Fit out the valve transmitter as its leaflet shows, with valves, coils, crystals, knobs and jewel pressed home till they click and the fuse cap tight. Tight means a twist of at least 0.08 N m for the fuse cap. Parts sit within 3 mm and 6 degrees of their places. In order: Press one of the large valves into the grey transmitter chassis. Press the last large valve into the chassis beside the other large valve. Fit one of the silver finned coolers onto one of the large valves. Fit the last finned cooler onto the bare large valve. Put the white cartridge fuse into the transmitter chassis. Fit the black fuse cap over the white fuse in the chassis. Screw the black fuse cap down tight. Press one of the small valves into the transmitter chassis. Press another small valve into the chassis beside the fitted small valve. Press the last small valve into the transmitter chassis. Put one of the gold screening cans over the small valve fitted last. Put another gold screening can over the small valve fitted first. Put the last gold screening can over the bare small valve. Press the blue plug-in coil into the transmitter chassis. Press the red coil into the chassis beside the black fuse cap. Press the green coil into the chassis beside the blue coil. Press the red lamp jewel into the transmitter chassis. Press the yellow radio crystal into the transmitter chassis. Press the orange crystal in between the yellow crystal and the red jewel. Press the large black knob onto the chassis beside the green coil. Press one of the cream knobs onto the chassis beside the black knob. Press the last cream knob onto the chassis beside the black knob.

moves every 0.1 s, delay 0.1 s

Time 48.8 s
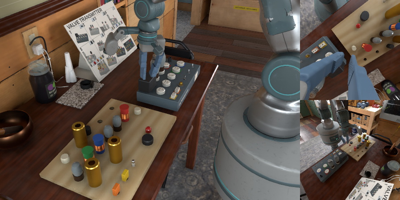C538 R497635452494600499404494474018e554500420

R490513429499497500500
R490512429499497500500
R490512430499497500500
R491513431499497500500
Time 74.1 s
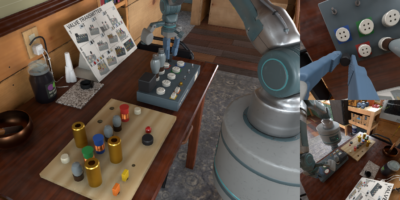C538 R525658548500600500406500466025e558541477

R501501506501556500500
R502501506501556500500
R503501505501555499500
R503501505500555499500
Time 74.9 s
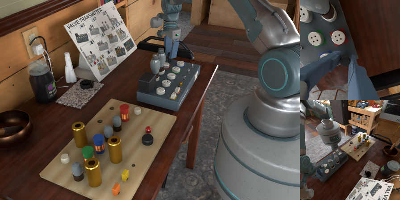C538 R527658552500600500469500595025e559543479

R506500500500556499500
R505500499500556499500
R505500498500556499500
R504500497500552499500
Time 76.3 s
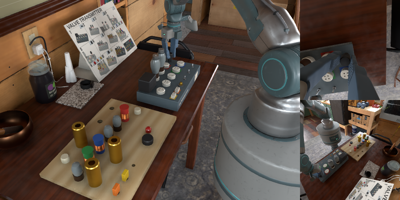C538 R531659551500600500578500563031e561541478

hold
R500499499
R502499500
R503499501499496500500
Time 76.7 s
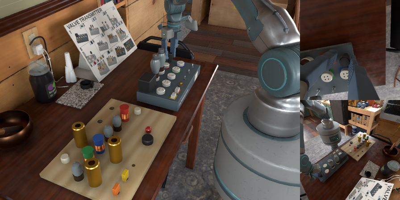C538 R531659552500600500578500563036e561541478

R500500503499477500500
R495500504500457500500
R493500503501446500500
R493500501500444500500
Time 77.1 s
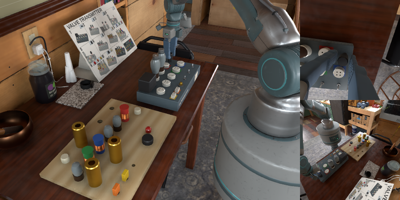C538 R529658553500600500538500593036e560543479

R493500499500443500500
R492500498500443500500
R493500496501443501500
R494501495500444501500
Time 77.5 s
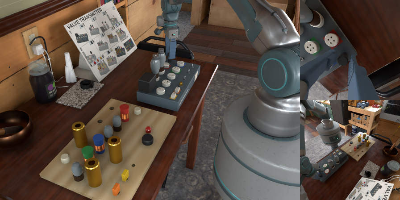C538 R526658553501600500458500591036e558544479

R495501494500444500500
R494500493500444500500
R495500491500444500500
R497500490500444501500
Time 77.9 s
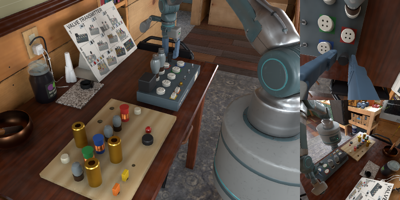C538 R524658551501600500405500532036e557543478

R500501490500444500500
R502500490500444500500
R503500491500443500500
R504500492499447500500
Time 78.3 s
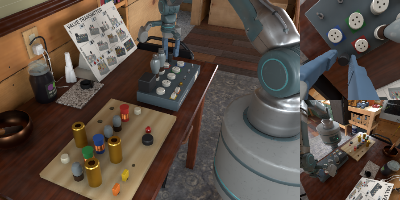C538 R524658547500600501412500453036e557540476

R503501494499466500500
hold
R501500499
hold
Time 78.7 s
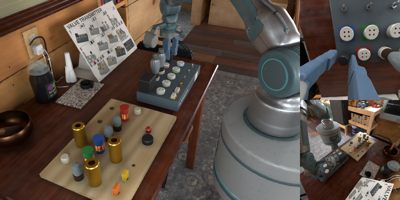C538 R525659546499600500429500429036e558539476

hold
hold
R501499500
R503499501500500499464
hold
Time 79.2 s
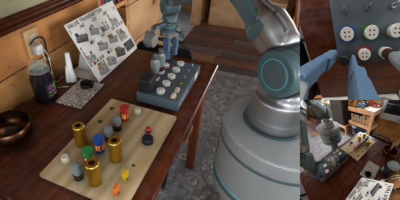C538 R526658547500600500429500429036e558539476

hold
hold
R500500499501504500500
R499500501501522500500
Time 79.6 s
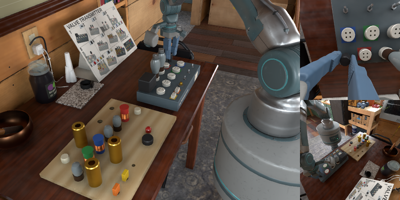C538 R526658547500600500428500431025e558540476

R498501504501543500500
R498501505501554500500
R499502506501556500500
R500501506501556500500
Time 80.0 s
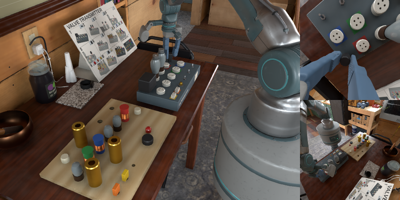C538 R525658549500600500400500493025e558542477

R502501506501556500500
R503501506501556499500
R504501505501556499500
R505501504501556499500
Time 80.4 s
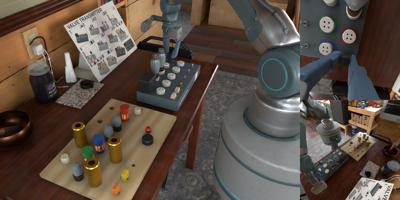C538 R526658551500600500426500567025e558543478

R506501503501556499500
R506501502500556499500
R507502500500557499500
R507502499500557499500
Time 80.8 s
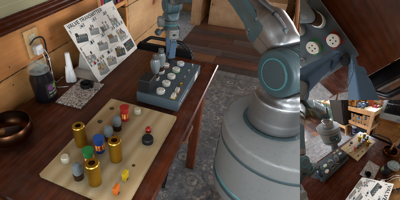C538 R528658552500600500498500600025e559543479

R506502497500556499500
R506502496500556499500
R505502495500553499500
R503502496500534499500
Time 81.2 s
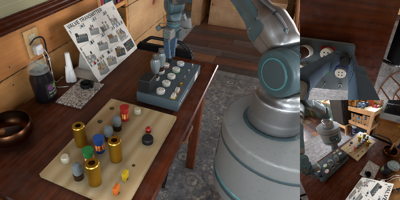C538 R531659551500600500575500566025e560541478

R501501498500513499500
hold
hold
R500500500
R500499500500500500515
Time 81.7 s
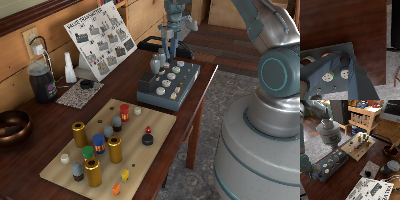C538 R531659551500600500578500562025e560541478

R500499500501500500511
hold
hold
hold
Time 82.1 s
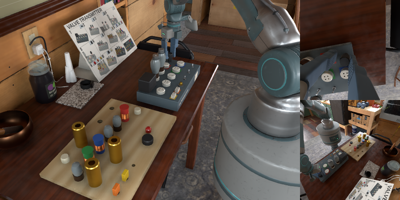C538 R531658551500600500578500562036e560541478

R502501500
R503501502500496500500
R501501503499477500500
R497501504499456500500
R494501503500445500500
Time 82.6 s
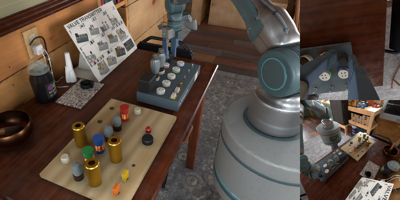C538 R531659553500600499563500577036e560543479

R493501502501444500500
R492500500501444501500
R491500498500443501500
R491500497500443500500
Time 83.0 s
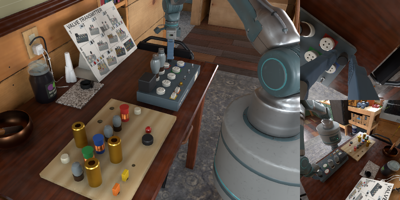C538 R528659554500600500488500599036e559544479

R492501496500444500500
R494501494500444500500
R496501492500444500500
R497500491500444500500
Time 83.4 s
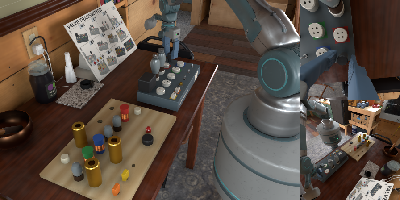C538 R525659552501600500419500559036e557544478

R497500490500444500500
R499499490500444500500
R501500489499444500500
R503499490499444500500
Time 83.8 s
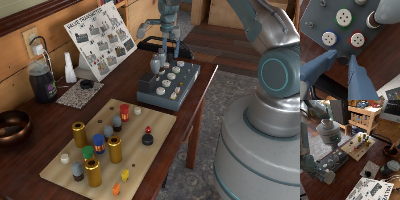C538 R524659549501600501402501482036e557541477

R503499491499447500500
R502499494500466500500
R501501497500487500500
hold
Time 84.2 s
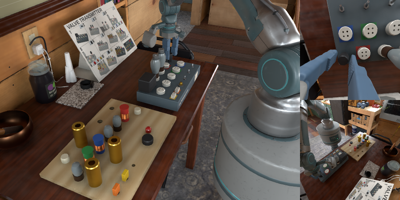C538 R525659546500600501429501429036e557539476

hold
R502499500
R504499501499501500464
hold
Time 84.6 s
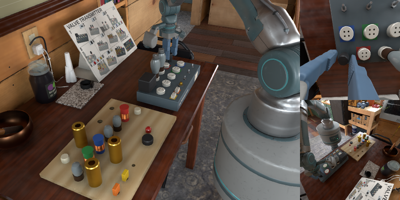C538 R525659546500600500429500429036e558540476

R501501500500500500500
R500501499
hold
hold
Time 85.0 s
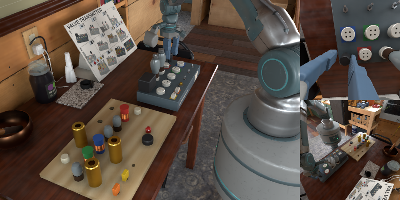C538 R526659547500600500429500430036e558540476

hold
hold
R500500499500504500500
R499500501500522499500
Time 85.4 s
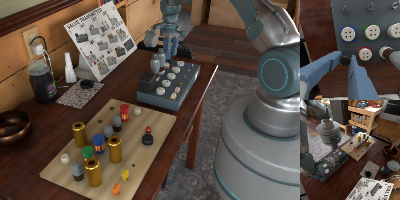C538 R526659547500600500428499431026e558540476

R498500503501543499500
R498500505501554500500
R499500505501556500500
R500500505501556500500
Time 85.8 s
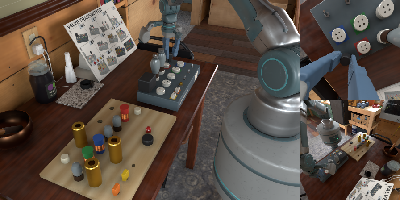C538 R525659549500600499401500483026e557542477

R501500505501556500500
R503500504501556499500
R504501503501556499500
R504501502501556499500
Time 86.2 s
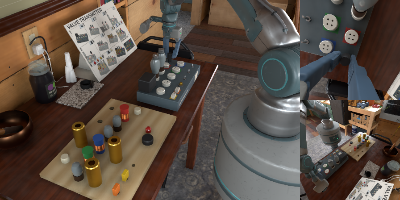C538 R526659551500600500420500559026e558543478

R505501502500557499500
R506501501500557499500
R506501500500557499500
R506501499500556499500
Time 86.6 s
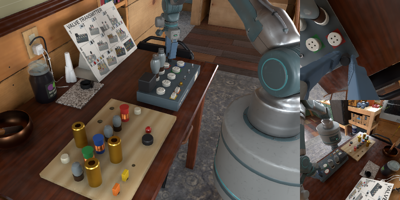C538 R528659552499600500488500599026e559543479

R506501497500556499500
R506501496499556499500
R505501496499553499500
R503500497499534499500
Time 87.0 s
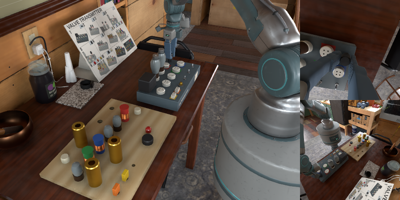C538 R530659551500600500563500577026e560541478

R502500499500514500500
R501500500500502500500
hold
hold
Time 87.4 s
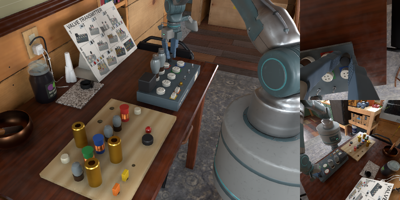C538 R531659551500600500578500562026e561541478

R501500500500500500500
R501500500500500500515
R501500500500500500510
hold
hold
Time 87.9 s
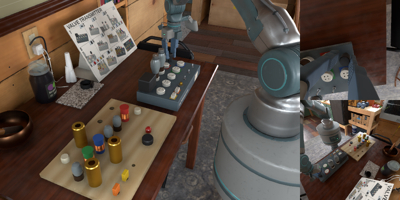C538 R531659551500600500579500562039e561541478

hold
hold
hold
R501500500
R502501502500496500500
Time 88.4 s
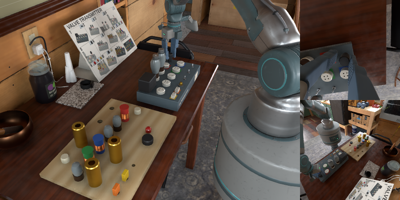C538 R531659551500600500578500562036e561541478

R500501503500477500500
R496501503500456500500
R493500503500445500500
R492500502500443500500
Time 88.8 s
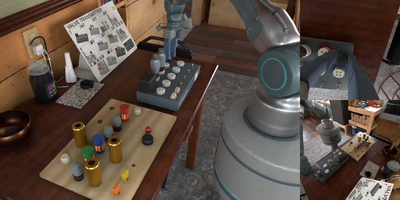C538 R530659553501600499537500593036e560544479

R491500500500443501500
R491499499501444501500
R492500497501444501500
R493500495500444500500
